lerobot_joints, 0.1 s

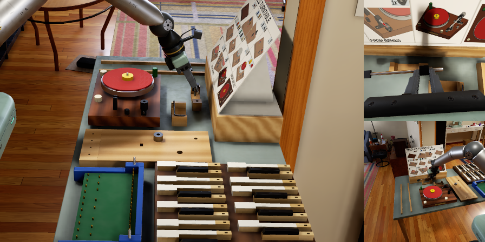R joints -41 50 -16 80 -3 26 30, 672 328 863, 47 3 -88, 11 -99 2, 21. Torso joints 485. Base. Camera 542 -1275 1673, 5 86 -51, 100 -4 5
{"j1.pos": -41.2, "j2.pos": 50.1, "j3.pos": -15.8, "j4.pos": 79.7, "j5.pos": -3.2, "j6.pos": 26.2, "j7.pos": 29.8, "grip.pos": 19, "t1.pos": 485.4, "forward.pos": 0.0, "left.pos": 0.0, "turn_left.pos": 0.0}

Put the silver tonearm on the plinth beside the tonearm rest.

{"j1.pos": -31.0, "j2.pos": 43.1, "j3.pos": -3.7, "j4.pos": 86.3, "j5.pos": -4.6, "j6.pos": 27.0, "j7.pos": 11.0, "grip.pos": 0, "t1.pos": 485.3, "forward.pos": 0.0, "left.pos": 0.0, "turn_left.pos": 0.0}
